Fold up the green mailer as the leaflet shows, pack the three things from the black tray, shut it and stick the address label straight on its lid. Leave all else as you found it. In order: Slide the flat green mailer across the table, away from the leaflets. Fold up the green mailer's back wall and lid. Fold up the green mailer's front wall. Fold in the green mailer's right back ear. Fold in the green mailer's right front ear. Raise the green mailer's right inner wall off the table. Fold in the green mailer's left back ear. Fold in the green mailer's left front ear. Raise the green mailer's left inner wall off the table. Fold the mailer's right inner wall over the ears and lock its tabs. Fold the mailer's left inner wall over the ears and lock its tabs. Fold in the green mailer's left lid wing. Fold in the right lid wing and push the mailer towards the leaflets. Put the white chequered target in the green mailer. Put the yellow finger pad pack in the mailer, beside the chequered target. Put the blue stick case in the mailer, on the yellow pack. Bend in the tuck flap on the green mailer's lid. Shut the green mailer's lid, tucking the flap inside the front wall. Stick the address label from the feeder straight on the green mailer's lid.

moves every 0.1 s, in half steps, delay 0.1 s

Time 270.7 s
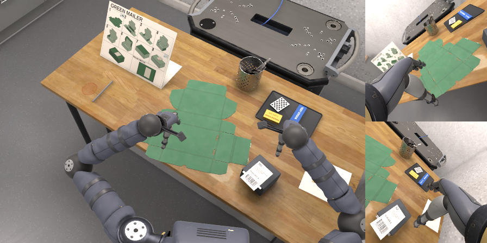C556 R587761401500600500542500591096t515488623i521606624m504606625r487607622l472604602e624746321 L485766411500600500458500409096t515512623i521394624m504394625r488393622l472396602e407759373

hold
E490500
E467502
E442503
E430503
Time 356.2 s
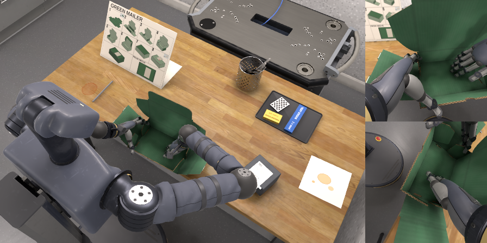C556 R497822411533591475430542558029t555604574i527641600m504653602r482645597l460623585e542740350 L450817434551583477465495406096t520530614i523371608m502369608r488369605l469375583e337772437

Lt500481508
Rm502489511 Lt495481507
Rm502488512 Lt485484504i495498498
Lt486492502
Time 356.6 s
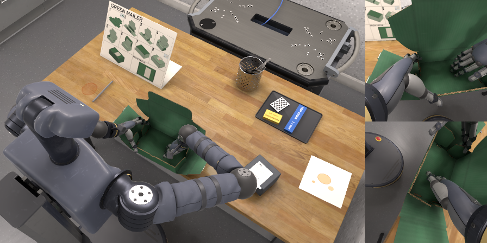C556 R497822411533591475430542558029t555604574i527641600m504653601r482645597l460623585e542740350 L450817434551583476465494406096t524514622i523371608m502369608r488369605l469375583e337772438

Lt494498500
Rm502489512 Lt498497500
Lt498495501
Ri500500499 Lt496493502
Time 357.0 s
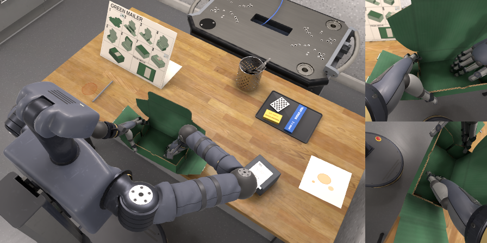C556 R497822411533591475430542558029t555604574i527641600m504654602r482645597l460623585e542740350 L450817434551583477465495406096t513509623i523371608m502369607r488369605l469375583e337772437

Rm502488511e492510513 Lt497493502
Ri500500499m502488512e487534502 Lt499493501
Ri500504495m502489511e483554493 Lt499493501
R507516493e479560491
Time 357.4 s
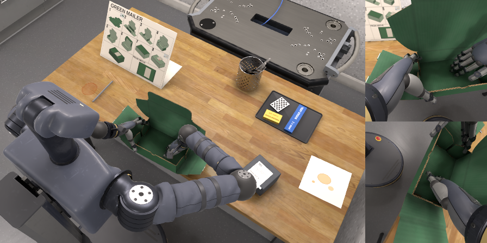C556 R497822411533591475430542558027t555604574i526639603m504653603r482645597l460623585e542743349 L450817434551583477465495406096t512507624i523371607m502368607r488369605l469375583e337772437

Rm501489510e476560490
Re471560491
Rm501490510e470558492
Rm502490510e465558493
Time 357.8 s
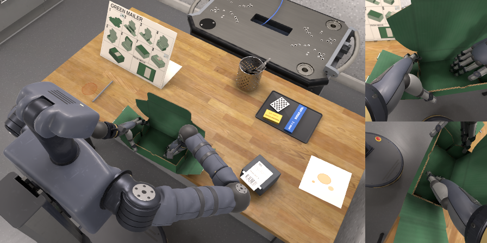C556 R497822411533591475430541558028t555604574i526640601m504653602r482645597l460623585e538755343 L450817434551583477466495406096t512506624i522371607m502368607r488369605l469375583e337772437

Re462558495
Re459558498
R505510494e463548500
R505492494e479522508
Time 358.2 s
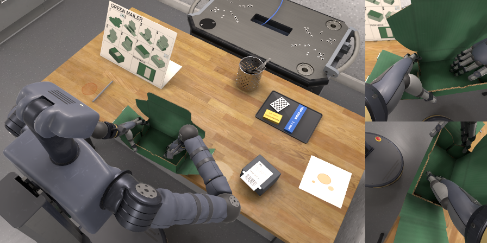C556 R497822411533591475430541559028t555604574i526640601m505654602r482645597l460623585e531767339 L450817434551583477466495406096t512506624i522371607m502368607r488369605l469375583e337772437

R505468494e503490518
R508434494491500491500e521468522
R511408492494502495500m499503497
R522402482497506500500m498508492
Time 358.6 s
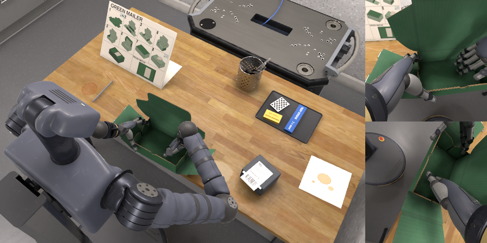C556 R498814409536589471432546557023t555604574i526640601m506644612r482645597l460623585e531767340 L450817434551583476465494406096t511505624i522371607m502368607r488369605l469375583e337772437

R533410471502508503500m498508491
R547426459507510507500m499505495
R556444447510514510500
R562462438513518515500m500501499
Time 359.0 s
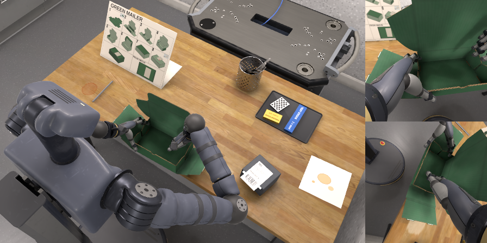C556 R504795403532590471434543562028t555604574i526640601m504652603r482645597l460623585e538759334 L450817434551583476465494406096t511504624i522371607m502368607r488369605l469375583e337772437

R565480433518522519500e512464363
R571504427521526519500e498454344
R570522422523528518500
R566534420524530517500
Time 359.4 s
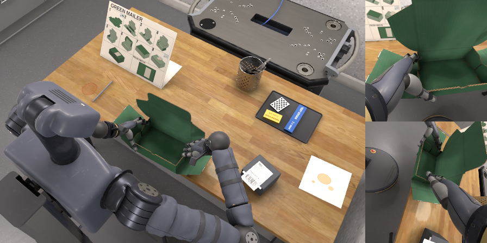C556 R518790389516597480441525577028t555604574i526641601m504653602r482645597l460623585e541750305 L450817434551583476465494406096t511504624i522371607m502368607r488369605l469375583e337772437

R563542423523530515500
R558550426521528512500
R549562435521526509500
R530586453521520509500
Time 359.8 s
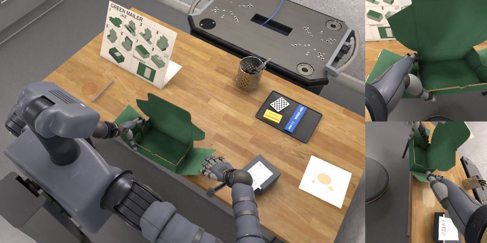C556 R530799372502600496457505590028t555604574i526641601m504653602r482645597l460623585e537723280 L450817434550583476465494406096t511504624i522370607m502368607r488369605l469375583e337772437

R508602474523514508500
R485596493518510504500
R471576501510510503500
R462554505504510502500
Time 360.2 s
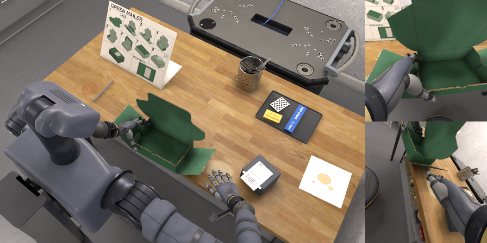C556 R533819366496599511469488594028t555604574i526641601m504653602r482645597l460623585e536724279 L450817434550583476465494406096t511504624i522370607m502368607r488369605l469375583e337772437

R459532508502508499500
R458504513
R457482516
R460472516
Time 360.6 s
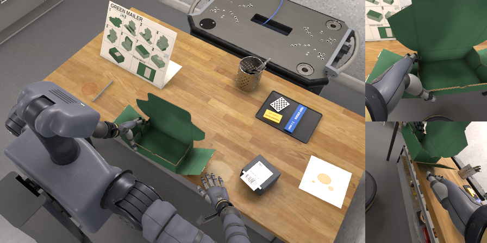C556 R524826368496599514474486596028t555604574i526641601m504653602r482645597l460623585e535730279 L450817434550583476465494406096t511504624i522370607m502368607r488369605l469375583e337772437

R463466514500504500500
R473468514500502500500
R490474520498490501500
R502480523498480501500
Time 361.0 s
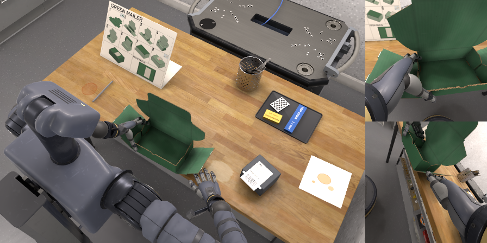C556 R516819371497599514475486596028t555604574i526641601m504653602r482645597l460623585e536727279 L450817434550583476465494406096t511504624i522370607m502368607r488369605l469375583e337772437

R503480525500476500500
R503480528500472500500i501503496
R504476544500462500500i501503495
R507476557501450502500i501504494
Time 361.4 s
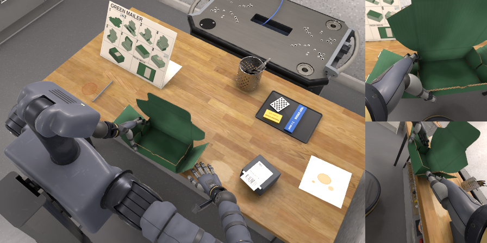C556 R517815376495599512459487590028t555604574i526641601m504653602r482645597l460623585e537730281 L450817434550583476465495406096t511504624i522370607m502368607r488369605l469375583e337772437

R510482562501446502500e512574568
R511488563500446500500i500503496m501501500
R510492562500450500500i500500499
R508496556498460501500m502503497
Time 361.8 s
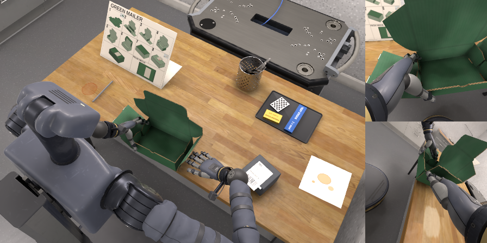C556 R519811388490599510428486568028t555604574i527642599m503651604r482645597l460623585e539745294 L450817435550583477466495406096t509503624i522369606m502369607r488369605l469375583e337772438

R505500534497478500500i500500499
Ri500504495m500503496 Lt499495501
Lt498493502
Rm499503496 Lt497493502
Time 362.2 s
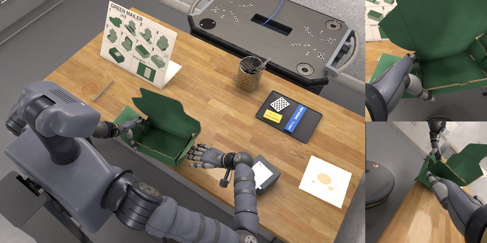C556 R520810396487599508416485552027t555604574i526639602m506652604r482645597l460623585e540752306 L450817435550583477466495406096t509503624i522368605m502369608r488369605l469375583e337772437

R502506499m499503495 Lt498493501i496502501
R516508488499502498500m499504494 Lt499494501m504504503
R531510478499504498500m499504493 L503502498t498495500m505504502
R535514473499506498500m499504493
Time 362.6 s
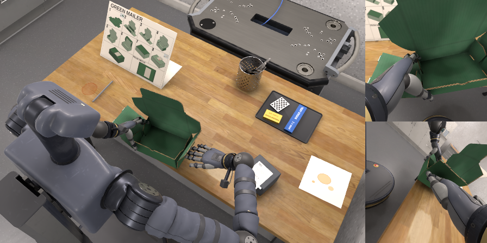C556 R521810395487599508416485552028t555604574i526641600m505652605r482645597l460623585e540752305 L450817435551583477466495406096t506499625i522368605m502370608r488369605l469375583e337772437

R536518474499506498500m499503493 L503500500
R537518473499508498500 L501500502
R533518474499508498500m500500499 L501500502
R520510483m500498503
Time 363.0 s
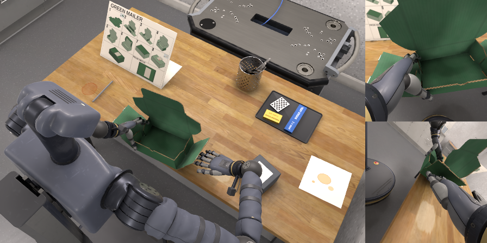C556 R529813389488599508419486556029t555604574i526641600m504654599r482645597l460623585e539750300 L450817434550583476465494406096t504498625i522368605m503370608r488369605l469375583e337772438

R505504494
Rm500499502
hold
R500500500
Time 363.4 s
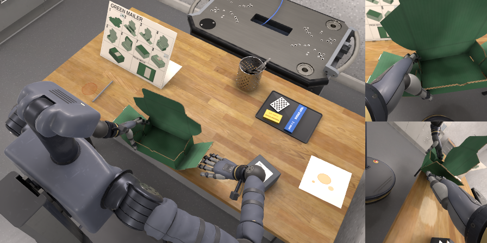C556 R532815387489599508420486558028t555604574i526641600m504653602r482645597l460623585e539749299 L450817434550583476465494406096t504498625i522368605m503370608r488369605l469375583e338772438

L500500500
R500498500
hold
hold
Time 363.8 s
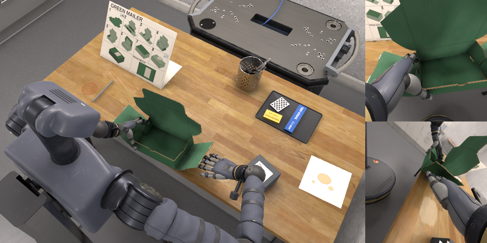C556 R532815387489599508420486558029t555604574i526641600m504653602r482645597l460623585e539749299 L450817434550583476465494406096t504498625i522368606m503370608r488369605l469375583e338772438

R504496495500502500500
R524478478496504495500
R545456463493508490500
R541436465490510490500
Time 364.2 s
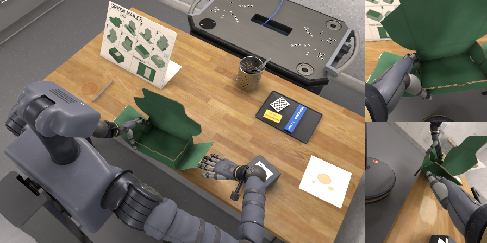C556 R534813385490599507420488559029t555604574i526641600m504653602r482645597l460623585e539747297 L450817435550583476465494406096t504497625i522368606m503370608r488369605l469375583e338772438

R525426477490510490500
R501426494490512490500
R480432510491514491500i500500499
R460442524494516495500
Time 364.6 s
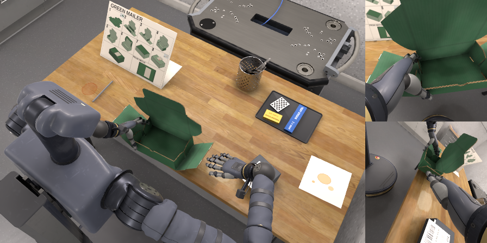C556 R540798379499600501425498566029t555604574i526641600m504653602r482645597l460623585e541736291 L450817434550583476465494406096t504497625i522369606m503370608r488369605l469375583e338772438

R444452535496518495500i500500499
R428468544498520497500i501504495e508502521
R419480549500522500500e507518530
R414486552501522502500e507528537
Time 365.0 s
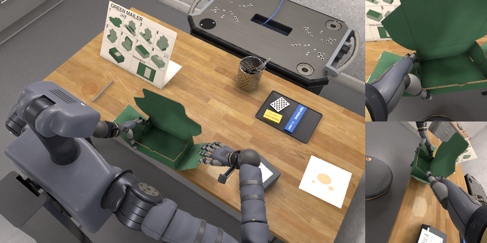C556 R528787386503600497435504575027t555604574i526639603m504653602r482645597l460623585e542735293 L450817434550583476465494406096t504497625i522369606m503370608r488369605l469375583e338772438

R410490550501524502500e506536545
R411494547503526500500
R410500546504528502500
R408502547504528502500
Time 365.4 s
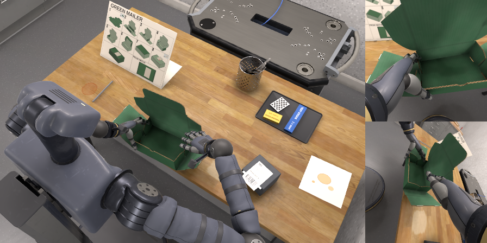C556 R509785397502600497449503586028t555604574i527640601m504653602r482645597l460623585e543742303 L450817434550583476465494406096t504497625i522369606m503370608r488369605l469375583e337772438

R408504547501530502500
R408504547501530502500
R415502546504528502500
R454498548503524500500
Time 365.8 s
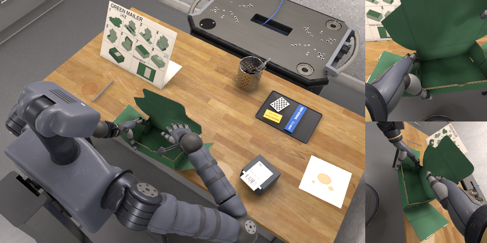C556 R489786407500600498469502595028t555604574i527640601m504653602r482645597l460623585e540756320 L450817434550583476465494406096t504497625i522369606m503370608r488369605l469375583e338772438

R496496550502520499500
R522496548
R528498546
R530502545
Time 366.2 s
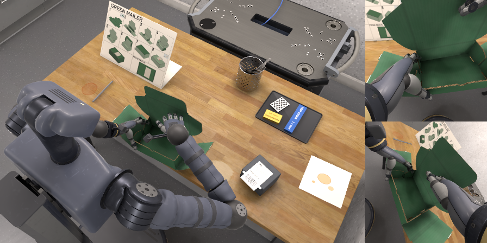C556 R485785418500600500483500599028t555604574i527640601m504653602r483645598l460623585e536762333 L450817435550583476465494406096t504497625i522369606m503370608r488369605l469375583e338772438

R529506543
R526510540 Lt497495500
R522510534 Lt498496500i495500499m504502501
R511508519 L499502498499500498500
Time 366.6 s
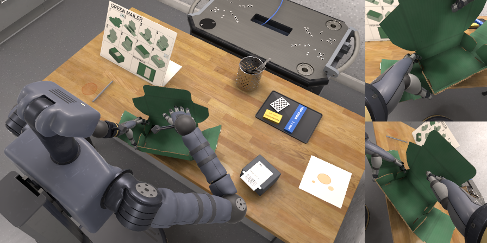C556 R491786427500600500483500598028t555604574i527640601m504653602r482645597l460623585e536761338 L450817435550583476465494406096t503494625i522369606m503371608r488369605l469375583e338772438

R505504506500502500500 Li495500500
R500500500
hold
R500500500 L500500500500500500500i495502500
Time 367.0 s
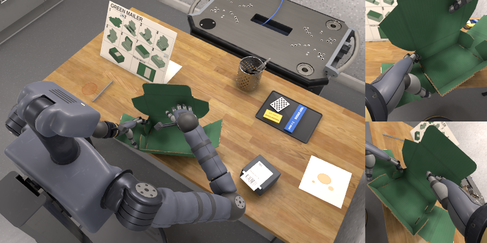C556 R493787430500600500483500599028t555604574i527640601m504653602r482645597l460623585e535761339 L450817435551583476465495406096t502491625i522368606m503370608r488369605l469375583e337772437

hold
R499500498 L500500497497500500500i495501500
R488496474500494500500 Lm504501501
R477494440496486498500 L500500497
